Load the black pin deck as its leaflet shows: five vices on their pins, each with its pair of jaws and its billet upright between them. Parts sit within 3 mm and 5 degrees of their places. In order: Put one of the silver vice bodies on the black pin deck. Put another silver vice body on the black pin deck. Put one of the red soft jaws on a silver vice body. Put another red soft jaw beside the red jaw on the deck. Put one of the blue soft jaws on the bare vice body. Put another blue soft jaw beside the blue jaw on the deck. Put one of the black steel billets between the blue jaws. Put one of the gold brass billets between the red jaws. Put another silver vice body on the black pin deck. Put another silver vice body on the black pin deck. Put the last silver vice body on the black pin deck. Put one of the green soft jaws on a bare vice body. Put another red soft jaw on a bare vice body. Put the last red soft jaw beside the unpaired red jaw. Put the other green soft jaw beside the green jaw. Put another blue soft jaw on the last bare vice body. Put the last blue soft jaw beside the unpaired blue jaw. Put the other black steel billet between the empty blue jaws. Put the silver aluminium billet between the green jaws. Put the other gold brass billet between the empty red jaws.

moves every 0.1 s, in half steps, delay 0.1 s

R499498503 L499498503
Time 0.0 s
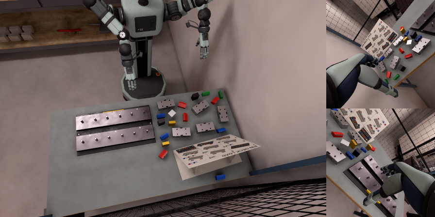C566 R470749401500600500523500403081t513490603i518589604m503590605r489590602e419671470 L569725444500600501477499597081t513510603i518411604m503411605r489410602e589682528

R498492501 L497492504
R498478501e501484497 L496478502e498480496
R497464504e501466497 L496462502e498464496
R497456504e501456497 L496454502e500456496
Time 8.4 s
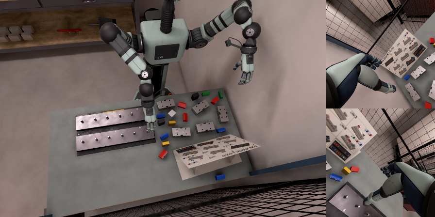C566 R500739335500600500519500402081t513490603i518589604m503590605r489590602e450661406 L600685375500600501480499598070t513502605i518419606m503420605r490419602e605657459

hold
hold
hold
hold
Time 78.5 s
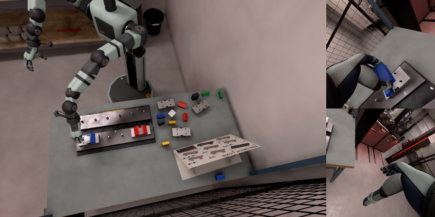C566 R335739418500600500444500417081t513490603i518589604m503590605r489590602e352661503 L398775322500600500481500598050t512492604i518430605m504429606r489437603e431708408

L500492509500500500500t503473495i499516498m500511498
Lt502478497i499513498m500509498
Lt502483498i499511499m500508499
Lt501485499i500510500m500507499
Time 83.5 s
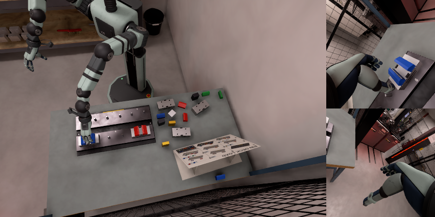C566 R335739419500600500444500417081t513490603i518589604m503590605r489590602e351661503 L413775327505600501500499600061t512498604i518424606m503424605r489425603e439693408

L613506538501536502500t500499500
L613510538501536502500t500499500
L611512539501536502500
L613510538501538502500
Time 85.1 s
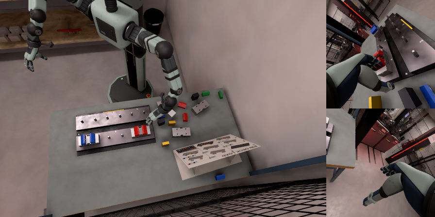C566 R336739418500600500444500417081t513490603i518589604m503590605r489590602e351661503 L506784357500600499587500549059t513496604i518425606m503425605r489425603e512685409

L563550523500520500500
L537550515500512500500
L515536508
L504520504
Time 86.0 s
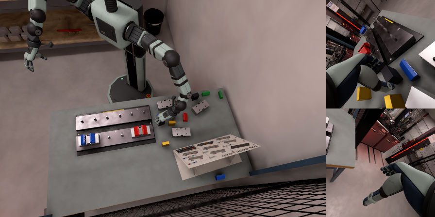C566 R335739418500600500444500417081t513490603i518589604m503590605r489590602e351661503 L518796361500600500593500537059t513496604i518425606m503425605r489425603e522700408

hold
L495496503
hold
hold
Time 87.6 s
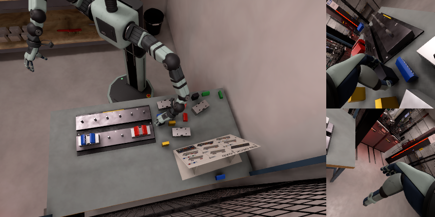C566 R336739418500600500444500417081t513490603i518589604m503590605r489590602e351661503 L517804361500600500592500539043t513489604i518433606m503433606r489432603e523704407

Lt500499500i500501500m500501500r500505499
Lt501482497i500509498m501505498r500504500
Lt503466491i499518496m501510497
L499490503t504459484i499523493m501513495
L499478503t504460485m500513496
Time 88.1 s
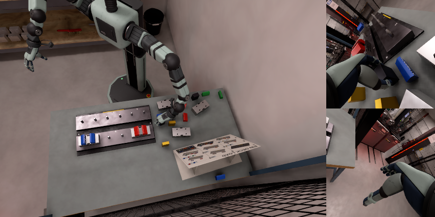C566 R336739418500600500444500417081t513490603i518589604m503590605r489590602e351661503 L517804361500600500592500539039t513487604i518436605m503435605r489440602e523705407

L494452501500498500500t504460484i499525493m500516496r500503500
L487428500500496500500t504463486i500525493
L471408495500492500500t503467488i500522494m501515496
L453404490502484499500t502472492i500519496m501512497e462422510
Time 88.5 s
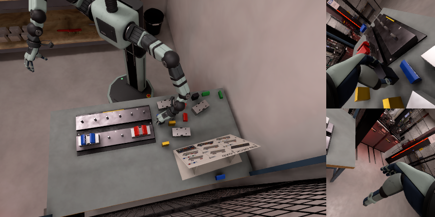C566 R336739418500600500444500417081t513490603i518589604m503590605r489590602e351661503 L516796360500600501592500540038t513485605i517435605m503435606r489442602e521698408

L433410482504476498500t501478494i499515497m500510497e454422511
L421428476506472499500t500484497i500512498m500508498
L410442471507468501500t500487498i500510499m500507498
L402454468507466501500t499488498i500509499
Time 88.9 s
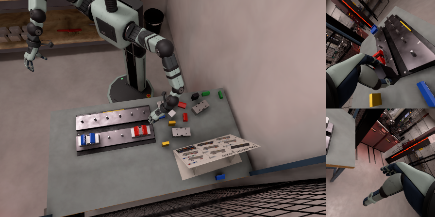C566 R335739418500600500444500417081t513490603i518589604m503590605r489590602e351661503 L503779356500600503584498554039t513486605i517435605m503435606r489443602e511681410

L399466467507464501500t500487498
L398474470507464501500t501482496i500510498m500507498
L398480470505464502500t502475494i500514497m500509497
L397484468505464502500t502472492i500516496m501510497
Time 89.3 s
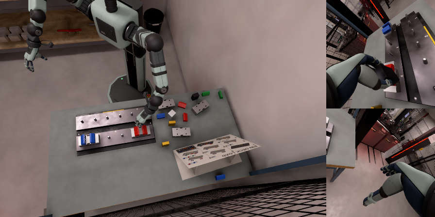C566 R335739418500600500444500417081t513490603i518589604m503590605r489590602e351661503 L482772349498600509568495573039t512488605i518436606m503435606r489443602e497674410

L395488469506462504500t502470492i499517496m501511497
L395490469506462504500t502471492
L399490467506462504500t502472492
L399490467504464504500t502474493i500515496m500510497
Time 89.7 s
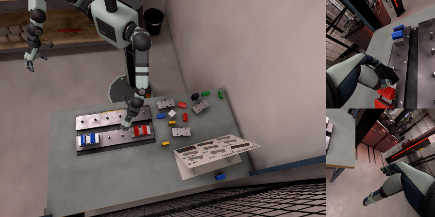C566 R335739418500600500444500417081t513490603i518589604m503590605r489590602e351661503 L460771342494599513546491589038t512487605i518436606m504435606r489443602e483672408

L398492470505464506500t502476494i500514497
L398492470505462506500t502478495i500513497m500509497
L400490469504462504500m500509498
L398490470503462505500t502479496
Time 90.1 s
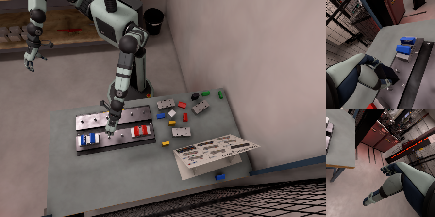C566 R335739418500600500444500417081t513490603i518589604m503590605r489590602e351661503 L438771334487598515521488597038t512487605i518436605m503435606r489443602e468676405

L401492471504464507500
L403492470504464507500t502479495
L416496475503468505500
L431500483502474504500t503477495
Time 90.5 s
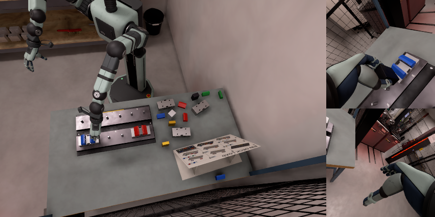C566 R335739418500600500444500417081t513490603i518589604m503590605r489590602e351661503 L417770327479597513495485599039t512487605i518436605m503435606r489443602e454685404

L454504489500482504500t503475494i499515497m500510497
L479508495499492503500t503474493m500511497
L497506499
hold
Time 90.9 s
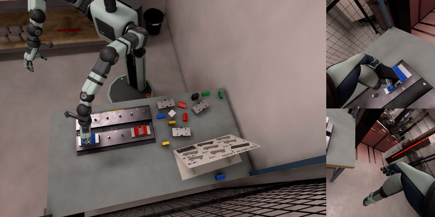C566 R335739418500600500444500417081t513490603i518589604m503590605r489590602e351661504 L406773324475596511482484597038t513487605i518436605m503435606r489443602e446693403

hold
Lt502475494m501510497
hold
L502494504500498500500t501477494i500515497
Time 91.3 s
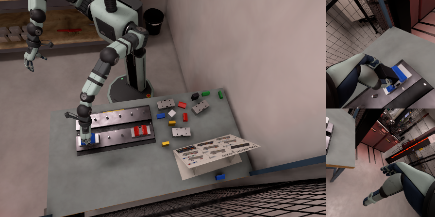C566 R335739418500600500444500417081t513490603i518589604m503590605r489590602e351661504 L406773323475596511482484597038t513486605i517435605m503435606r489443602e446694403

Lt501478495i500514498m500509498
Lt501479496i500513498
Lt501480496
Lt501481496
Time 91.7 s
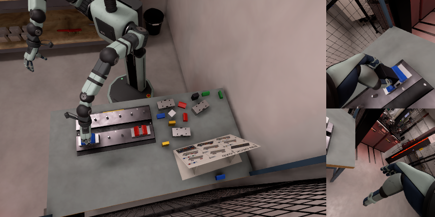C566 R335739418500600500444500417081t513490603i518589604m503590605r489590602e351661503 L406773323475596511481484597039t513486605i518435606m503435606r489443602e445694403

Lt501482496i500512498m501508498
Lt501483497i500511498
L503496505499500498500t502481496i499512498m501509498
L504500504499498494500t502479495i499513497
L506502504t502477495i499514497m500510497
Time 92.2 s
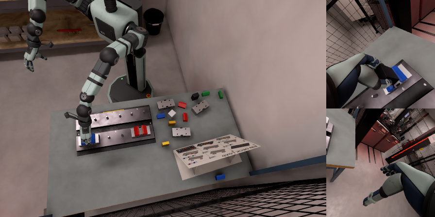C566 R335739418500600500444500417081t513490603i518589604m503590605r489590602e351661503 L406773323476596511481484597039t512487605i518435606m503435606r489443602e445694403

L506504504
L509504505t502476494i500515497
L509506505t502475494
L509506505
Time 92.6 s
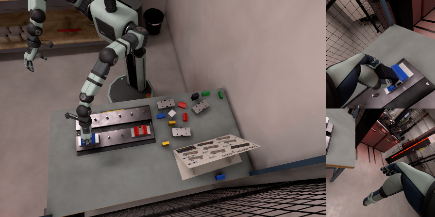C566 R335739418500600500444500417081t513490603i518589604m503590605r489590602e351661503 L407775323478597511480485597039t512487605i518436606m503435606r489443602e444695403

L505510506501502497500
L497510504503502487500
L489512501505504478500
L485514501505504473500t502476494i499514497
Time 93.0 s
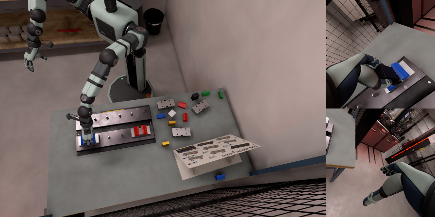C566 R335739418500600500444500417081t513490603i518589604m503590605r489590602e351661503 L407778323481598512480485597039t512487605i518436606m503435606r489443602e443698403

L485514501505504475500
L491512500503502483500
L498508501500502491500
L504504500
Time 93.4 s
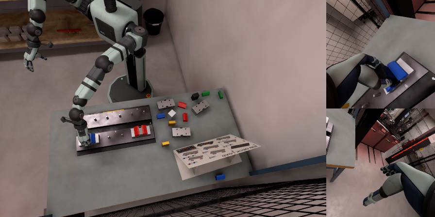C566 R335739418500600500444500417081t513490603i518589604m503590605r489590602e351661503 L405782323498599516480484597038t513486605i518436606m503435606r489443602e436712403

L504502500
L504500503496500500500t502477494
L502500508491498500500
L501498511486498498500
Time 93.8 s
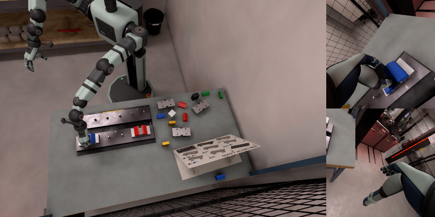C566 R335739419500600500444500417081t513490603i518589604m503590605r489590602e351661504 L405784322500599515481486597039t513487605i518436606m503435606r489443602e436715403

L500498513482500495500
L501500515482500495500
L500500513486500498500t503476494
L501498511493500499500
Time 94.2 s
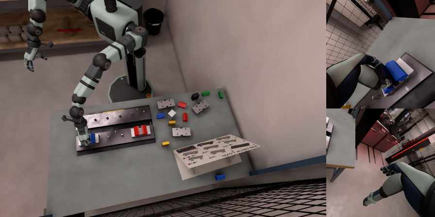C566 R335739418500600500444500417081t513490603i518589604m503590605r489590602e351661503 L404785323502600503480497598039t513487604i518436606m503435606r489443602e432709407

hold
hold
L502500504t501483497i500511498m500507498
L502498504t500495500i500503500m500502500
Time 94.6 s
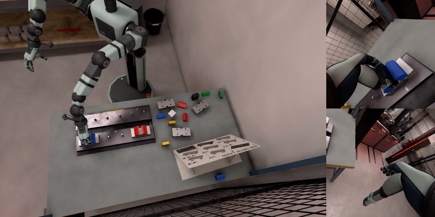C566 R335739418500600500444500417081t513490603i518589604m503590605r489590602e351661503 L404785324503600500480501598038t513486604i518436606m503435606r489443602e432708408

Lt500501500i500499500m500499500
L502496504
L503486505r500499500
L504474504i500499500m500499500r500498500
L512454507500496500500t500502500i500498500m500497500r500496500
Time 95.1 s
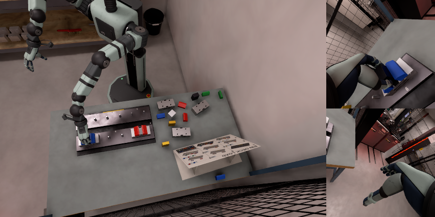C566 R335739418500600500444500417081t513490603i518589604m503590605r489590602e351661503 L404784324503600500480500598042t513488604i518434606m503433606r489443602e432707408

L528442511500492500500t500507500i500494500m500493500r500491500
L558450518500482500500t500509500i500491499m500491499r500488500
L588470524500474500500t500507500i500493500m500494500r500487500
L603490527501468502500t500503500i500497500m500498500r500490500
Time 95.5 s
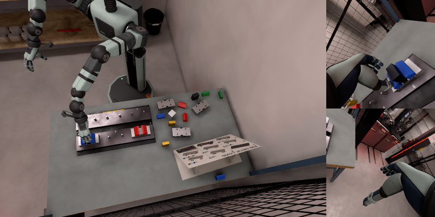C566 R335739419500600500444500417081t513490603i518589604m503590605r489590602e351661503 L410774326503600500474501596053t513493605i518428606m503427606r489435603e434697409

L610502528501464502500
L613510529500464500500
L613510529500464500500
L611510530500464500500
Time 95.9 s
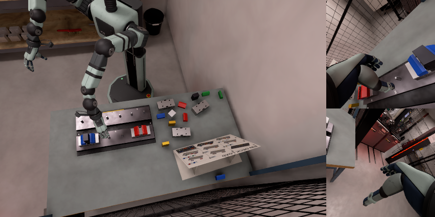C566 R335739419500600500444500417081t513490603i518589604m503590605r489590602e351661503 L432774331502600500451500587059t513497605i518425606m503425606r489425603e441686409

L611508530500464500500
L611508530500466500500
L609510531500466500500
L611510530500464500500
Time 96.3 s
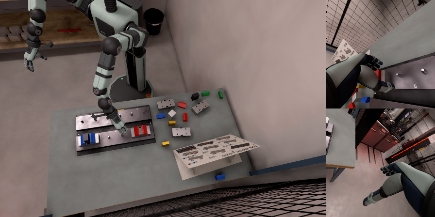C566 R335739419500600500444500417081t513490603i518589604m503590605r489590602e351661503 L456776337501600501430500572059t513497605i518425606m503425606r489425603e451681407

L610510528500464500500
L610510528500464500500
L609510531501466502500
L611510530500466500500
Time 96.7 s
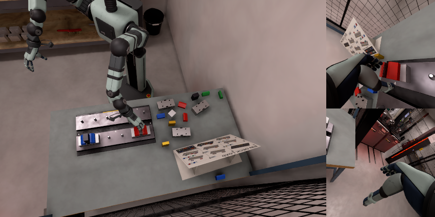C566 R335739418500600500444500417081t513490603i518589604m503590605r489590602e351661503 L479778343501600501414500551059t513497605i518425606m503425606r489425603e461680404

L609510531500466500500
L609510531500464500500
L611508530500464500500
L608510529500464500500
